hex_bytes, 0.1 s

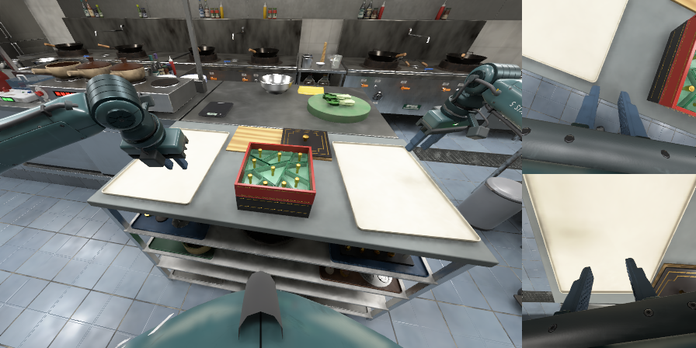R 488 316 482, -4 97 24, -98 0 -18, 46. L -215 294 364, 1 91 42, 100 -1 0, 27. Base. Head 0 42. Camera 1309, 0 67 74, 100 0 0

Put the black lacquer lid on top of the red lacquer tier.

800800800800800800957800800800800800800C1B86C77F8B9800800
